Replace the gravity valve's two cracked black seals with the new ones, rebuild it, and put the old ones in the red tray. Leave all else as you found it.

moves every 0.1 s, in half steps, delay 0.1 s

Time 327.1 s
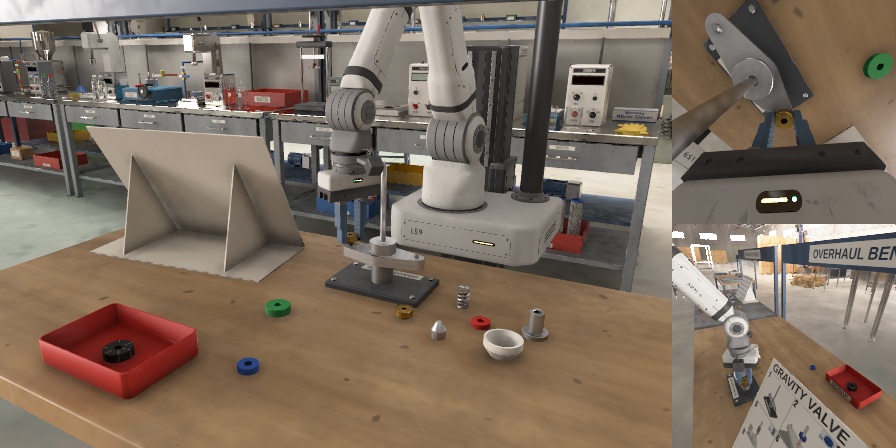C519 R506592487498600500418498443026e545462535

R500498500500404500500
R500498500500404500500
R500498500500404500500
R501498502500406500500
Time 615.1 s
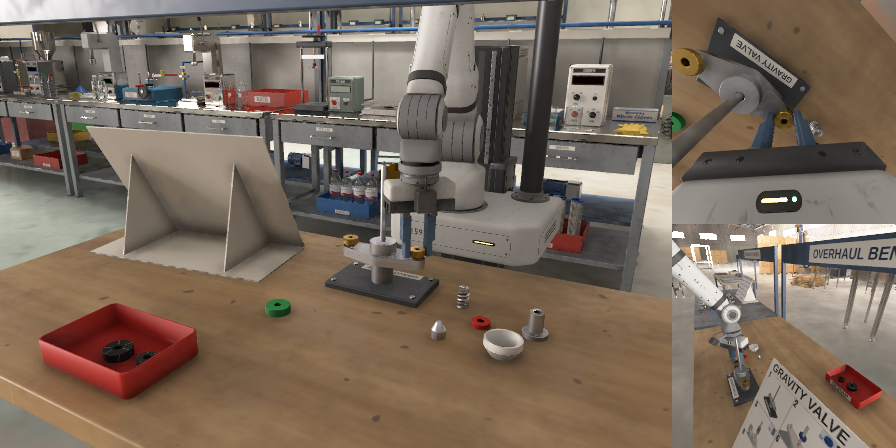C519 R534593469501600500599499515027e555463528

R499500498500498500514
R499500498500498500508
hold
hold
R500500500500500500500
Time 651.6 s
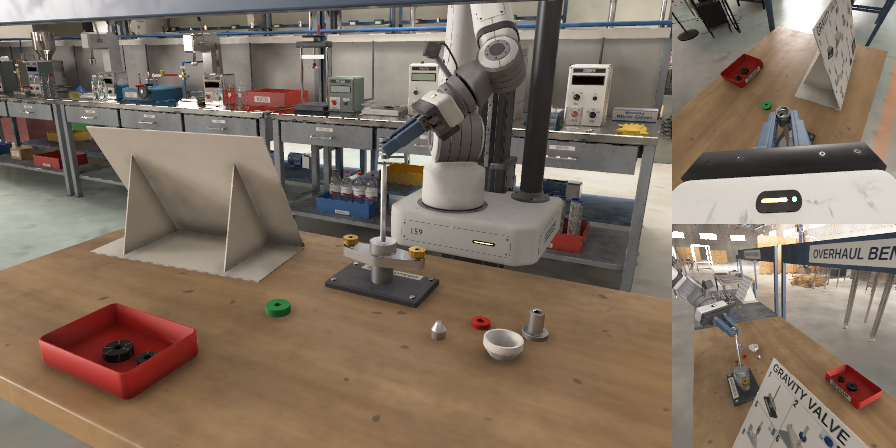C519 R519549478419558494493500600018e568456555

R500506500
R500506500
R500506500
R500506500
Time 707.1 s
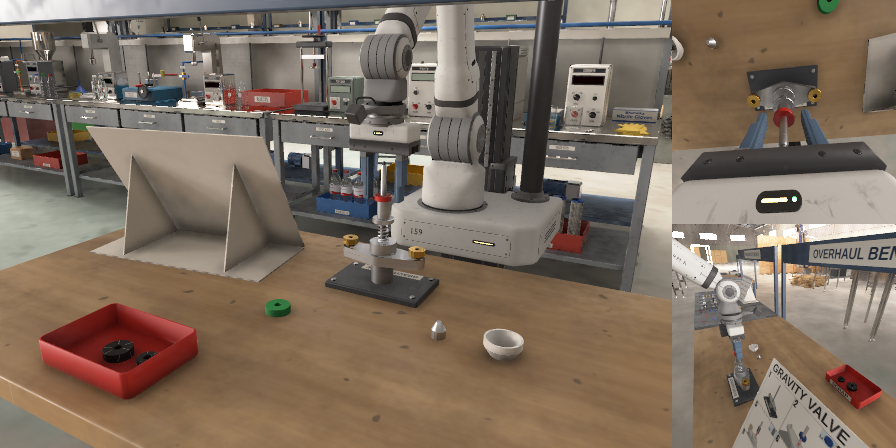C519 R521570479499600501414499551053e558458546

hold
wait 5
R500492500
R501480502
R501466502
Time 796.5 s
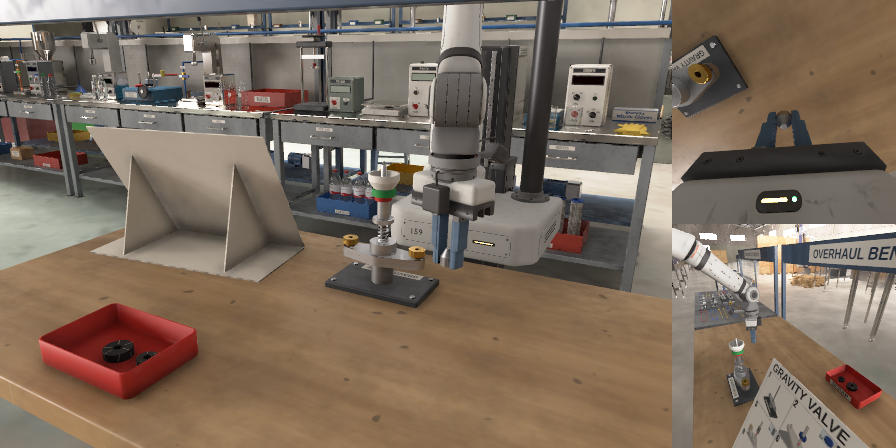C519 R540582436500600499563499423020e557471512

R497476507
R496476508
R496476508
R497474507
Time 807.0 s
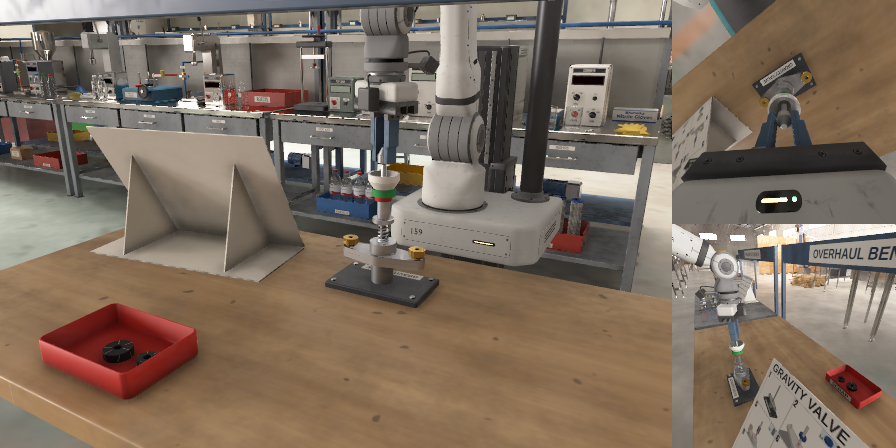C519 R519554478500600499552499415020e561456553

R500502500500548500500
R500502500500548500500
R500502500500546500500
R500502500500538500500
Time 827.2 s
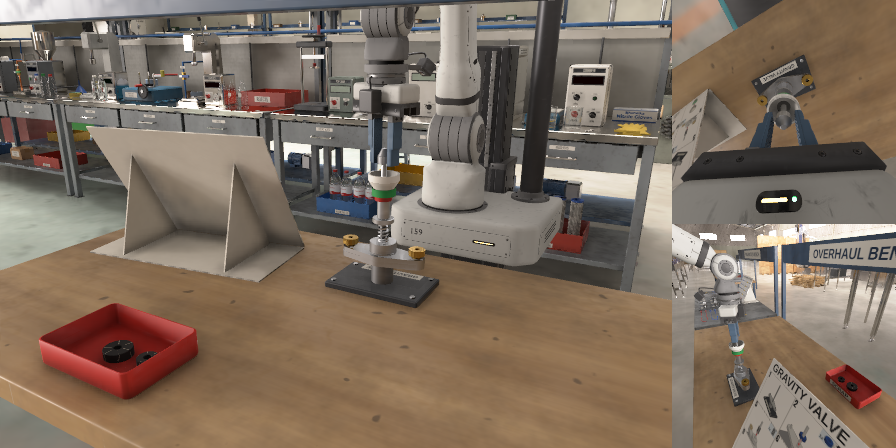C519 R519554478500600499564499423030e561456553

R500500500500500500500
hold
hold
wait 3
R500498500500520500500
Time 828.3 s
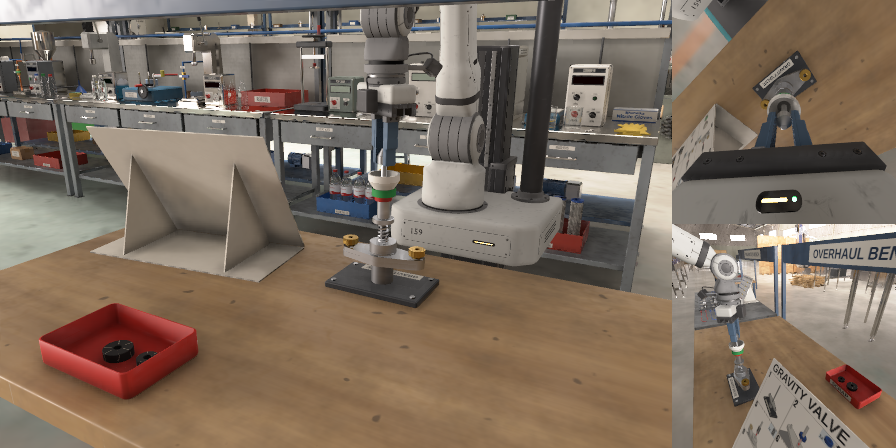C519 R519554478500600499538499408021e561456553

R500498500500602500500
R500498500500602500500
R500498500500602500500
R500498500500604500500
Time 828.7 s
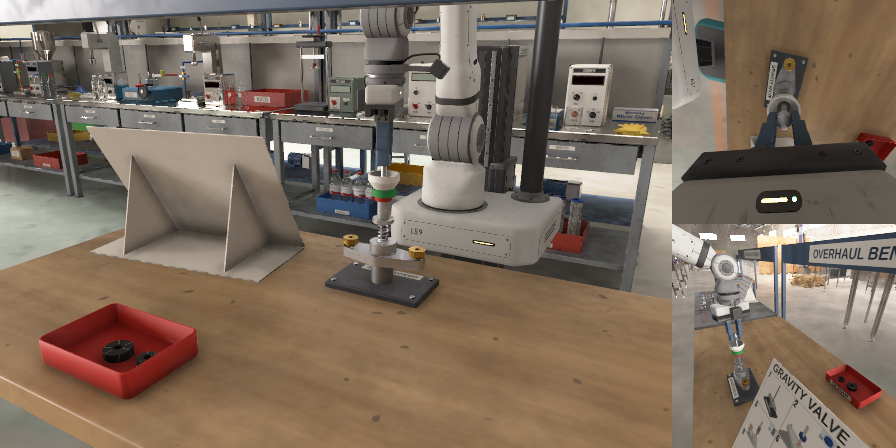C519 R519554479499600499467499406021e561456552

R500498500498604501500
R500498500498602501500
R500500500500602500500
R500500500500602500500
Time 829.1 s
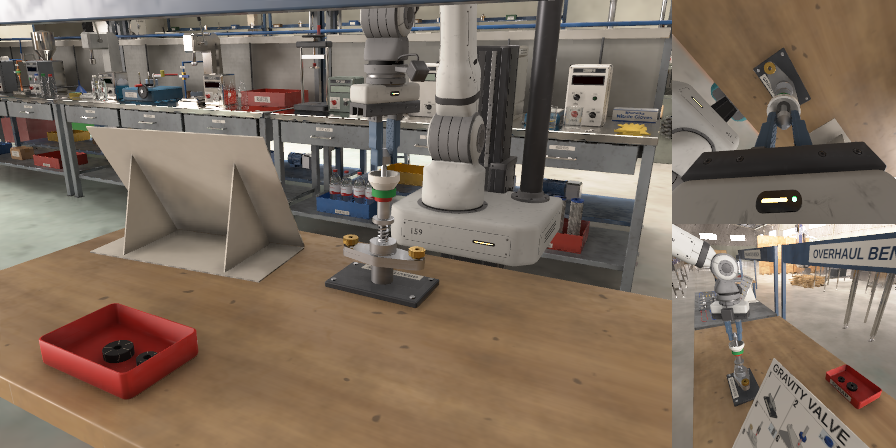C519 R520554479498600500412498453021e561456552

R500500500500604500500
R500500500500604500500
R500500500500602500500
R500500500498602501500
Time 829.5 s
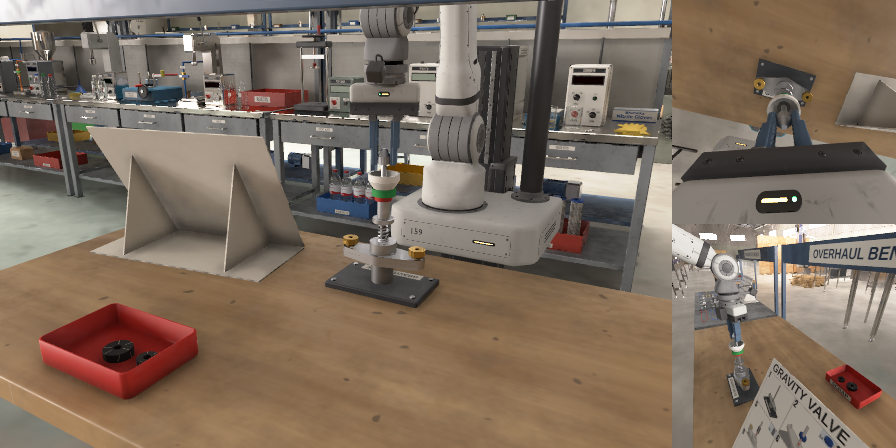C519 R521554479499600501403498526020e561456552

R500500500498602501500
R500500500500604500500
R500500500500604500500
R500500500500602500500
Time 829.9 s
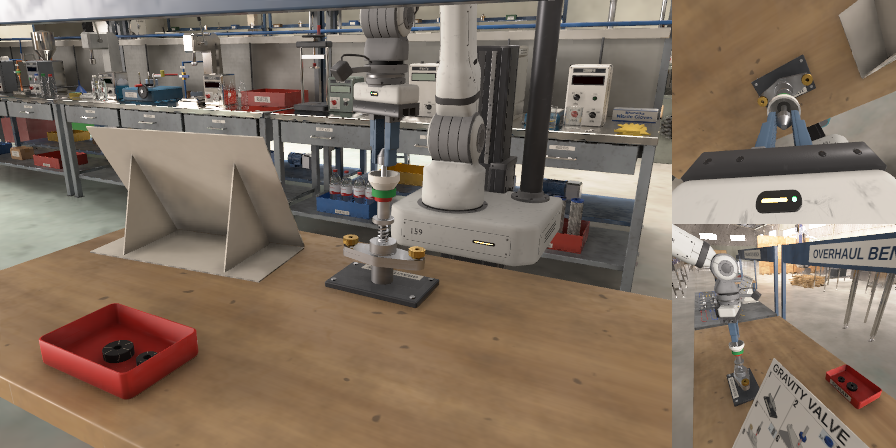C519 R521554478500600502446498584020e561456552

R500500500500602500500
R500500500500602500500
R500500500500604500500
R500500500500604500500
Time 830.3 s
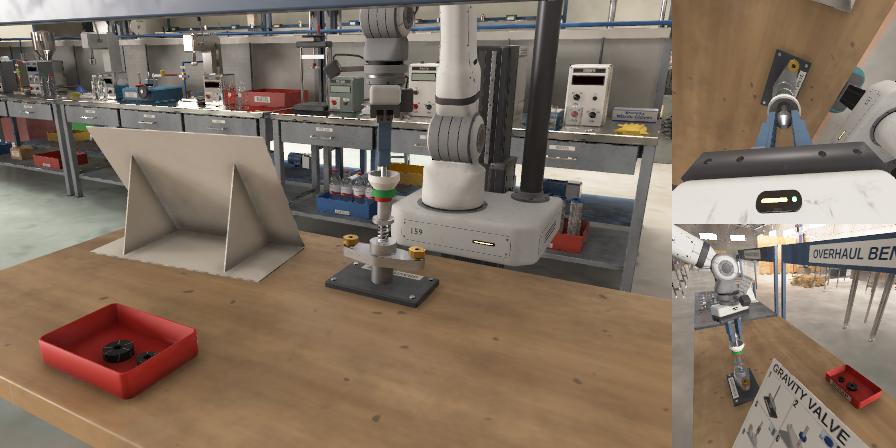C519 R521554478501600501517498598020e561456552

R500500500500602500500
R500500500500602500500
R500500500500602500500
R500500500500604500500
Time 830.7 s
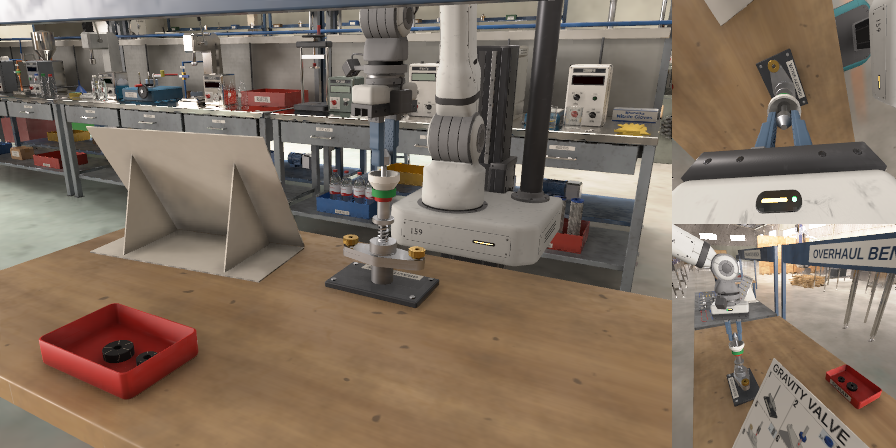C519 R520554477502600501580498561020e561456552

R500500500500600500500
R500500500500582500500
R500500500500560500500
R500500500500532500500
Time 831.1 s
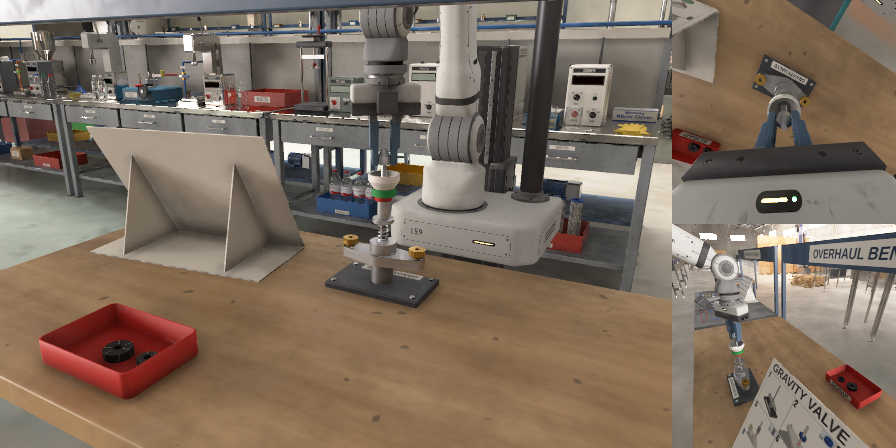C519 R520555477502600499600498496020e561456552

R500500500500512500500
hold
hold
R500500500500500500515
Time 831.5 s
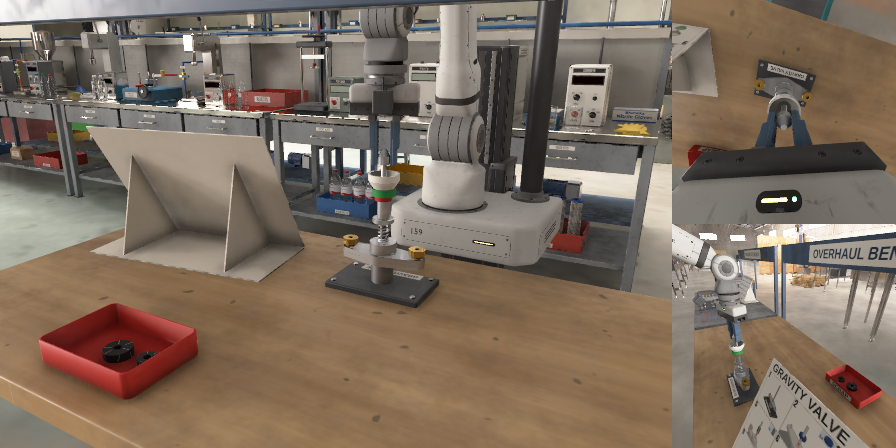C519 R520555477501600499598498481020e561456552

R500500500500500500510
hold
hold
hold
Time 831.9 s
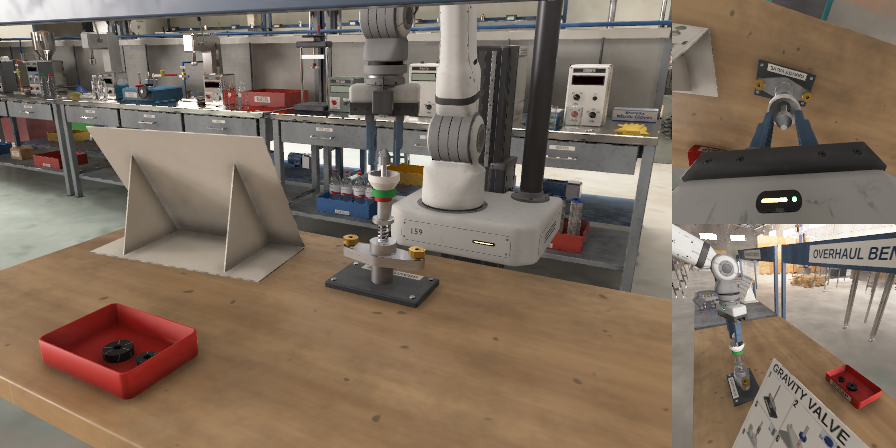C519 R520555477501600499598498481030e561456552

hold
R500500500500478500500
R500500500500452500500
R500500500500422500500
R500498500500402500500
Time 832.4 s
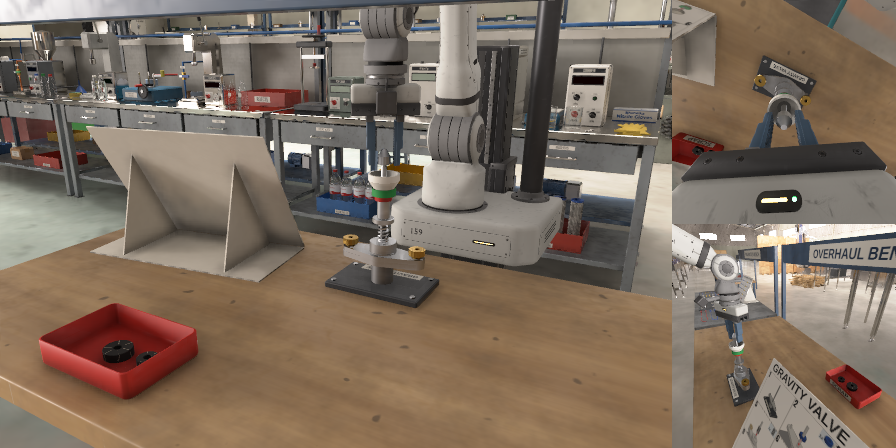C519 R520555477502600500600499504030e561456552

R500498500500392500500
R500500500500390500500
R500500500500390500500
R500500500500390500500
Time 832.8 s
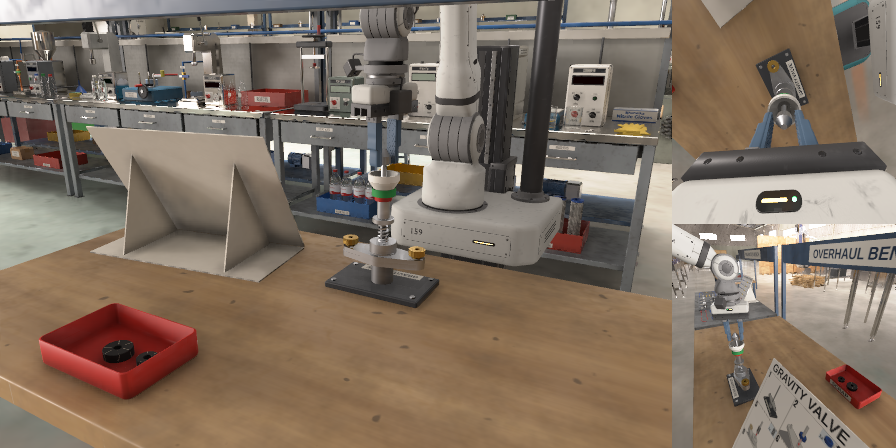C519 R521555477501600501568499573030e561456552

R500500500500390500500
R500500500500390500500
R500500500500390500500
R500498500500390500500
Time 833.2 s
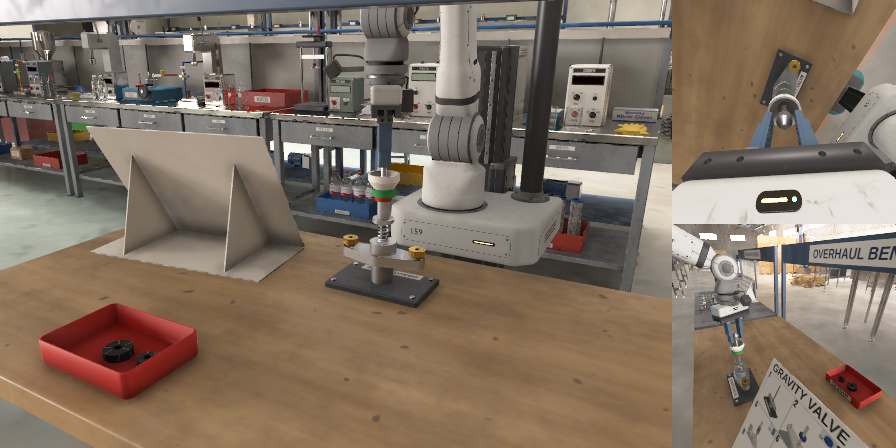C519 R521555478500600501495499600030e561456552

R500498500500390500500
R500500500500390500500
R500500500500390500500
R500500500500390500500
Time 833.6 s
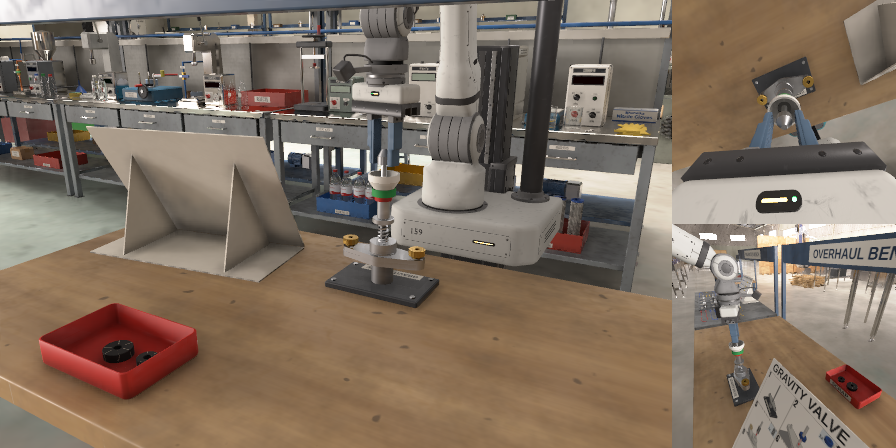C519 R521554478499600501425499566030e561456552

R500500500501390502500
R500500500501390502500
R501500502500390500500
R500500500502390499500
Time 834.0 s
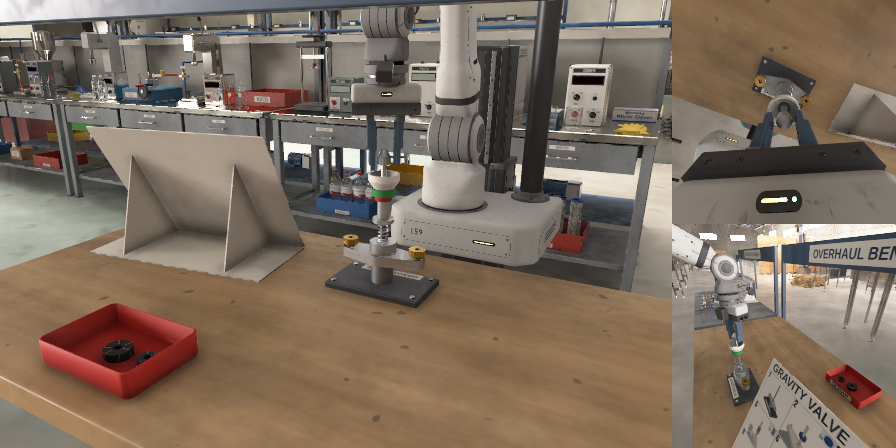C519 R521554479498600500400498493030e561456552

R498500501500390500500
R500500500500390500500
R500500500500390500500
R500500500500390500500
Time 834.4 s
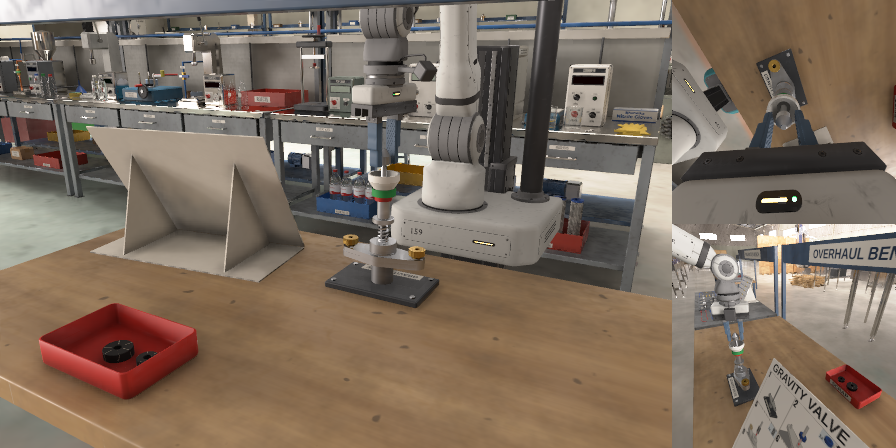C519 R520555479499600499435499424030e561456552

R500500500500390500500
R500498500500390500500
R500498500500390500500
R500500500500394500500
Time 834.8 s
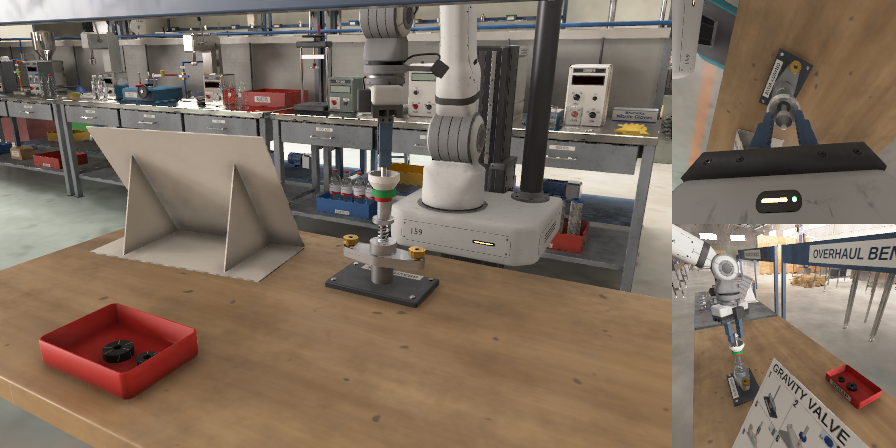C519 R519554478500600499509499400030e561456552

R500500500500412500500
R500500500500436500500
R500500500500464500500
hold
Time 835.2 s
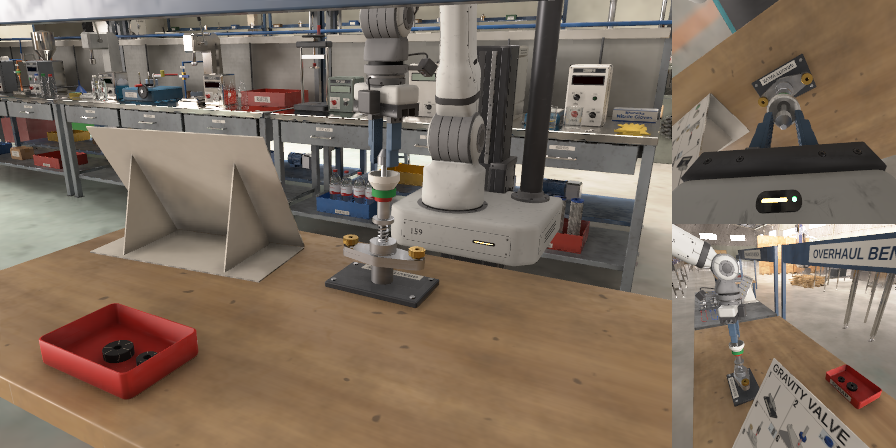C519 R519555478500600499562499421030e561456552

hold
hold
R500500500500500500470
hold
hold
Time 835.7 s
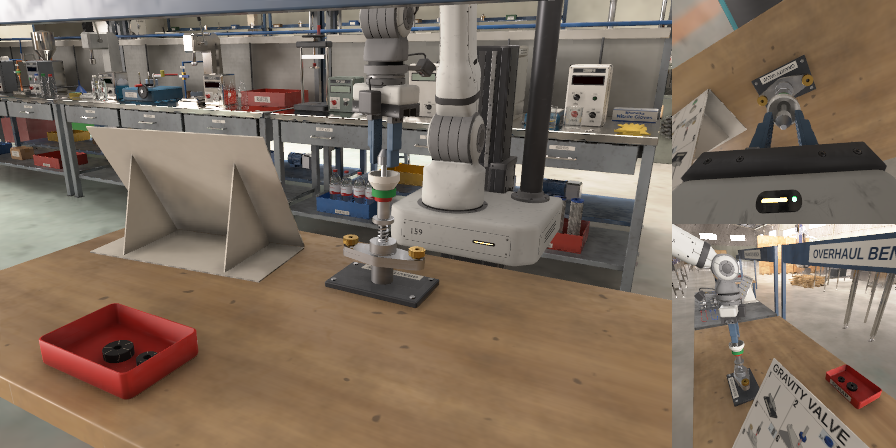C519 R519555478500600499564499423029e561456552

hold
hold
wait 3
R500498500500516500500
R500498500500534500500
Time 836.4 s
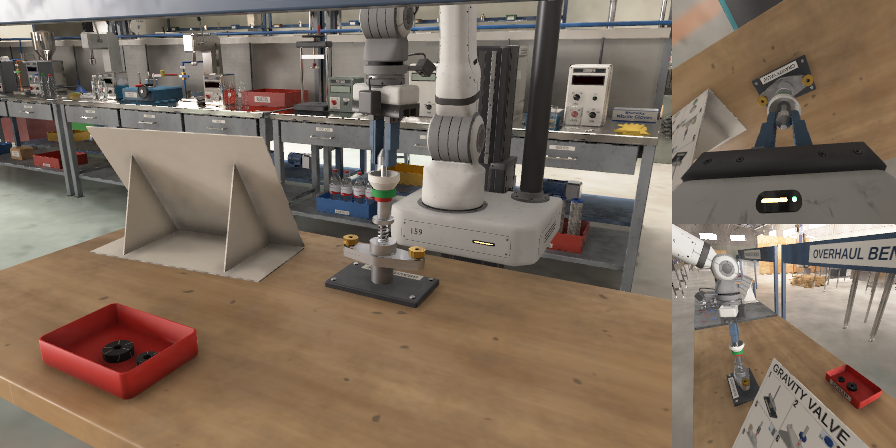C519 R519555478500600499564499423021e561456552

R500500500498554501500
R500500500498568501500
R500498500500576500500
R500498500500576500500
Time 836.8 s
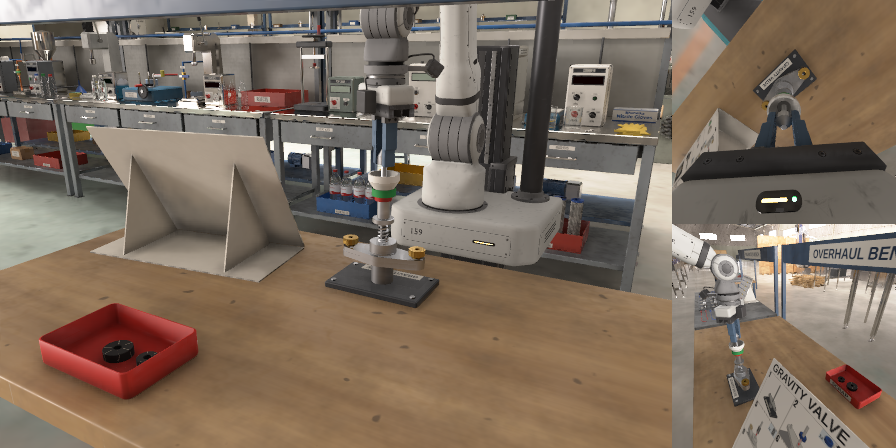C519 R519555478500600499533499406021e561456552

R502498499500576500500
R502498499500576500500
R502498499500578500500
R502498499500578500500
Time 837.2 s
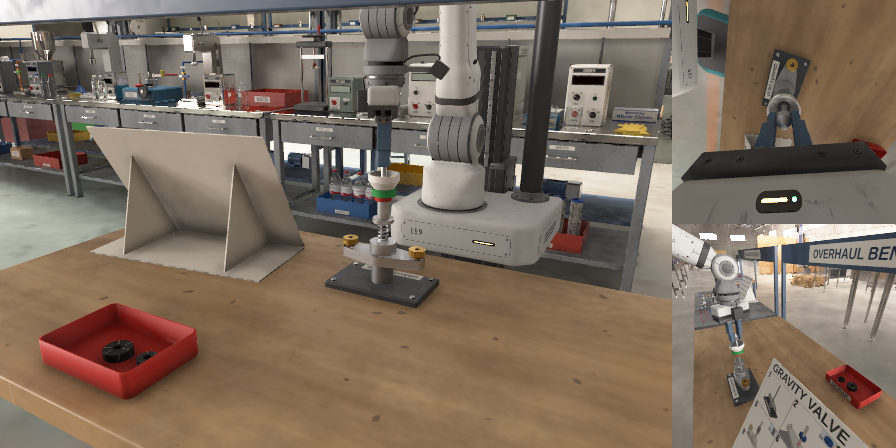C519 R519555479499600499478499402021e561456552

R502498499500576500500
R502498499500576500500
R502498499500578500500
R502498499498578501500
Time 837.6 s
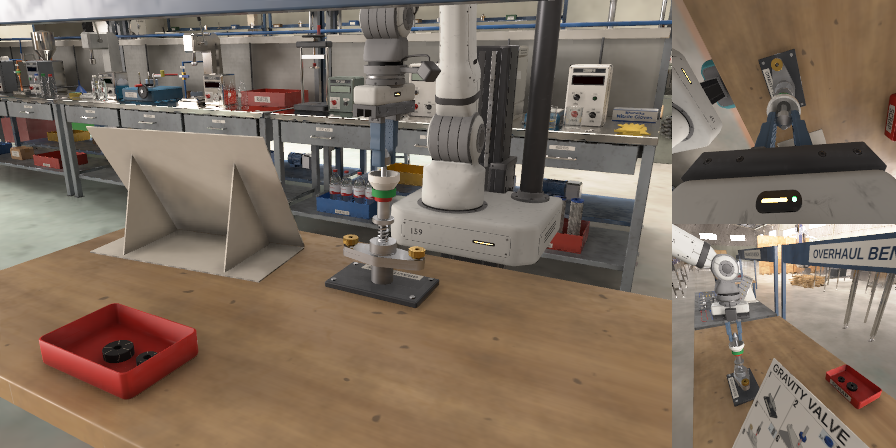C519 R520555479499600500430499429021e561456552

R502498499498576501500
R502498499500576500500
R502498499500576500500
R502498499500576500500
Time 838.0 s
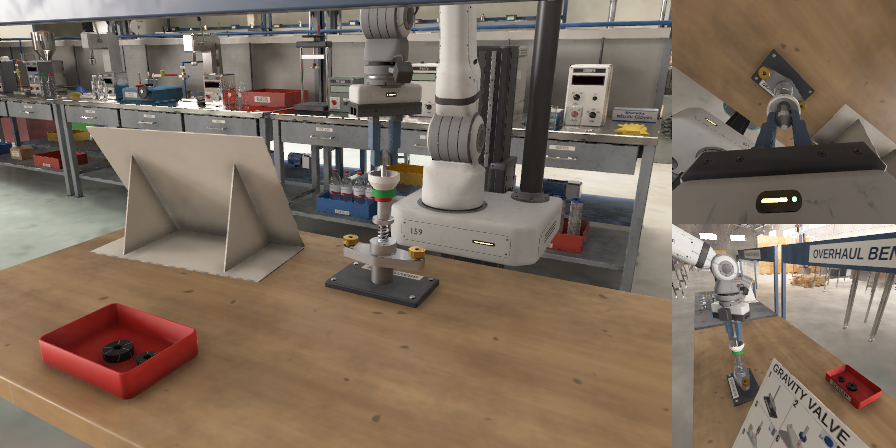C519 R520555479498600501403499477021e561456552

R502498499500578500500
R502498499500578500500
R502498499498576501500
R502498499498576501500
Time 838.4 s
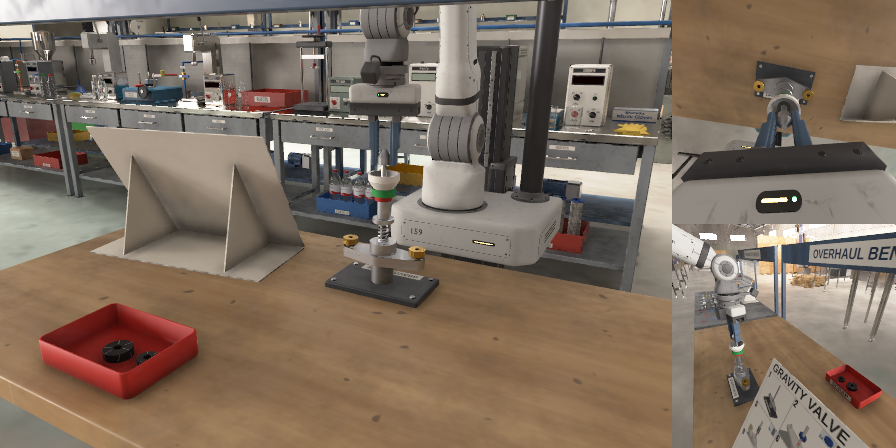C519 R521555479499600501403498526021e561456552

R500498500500578500500
R500498500500578500500
R499498498500576500500
R499498498500576500500
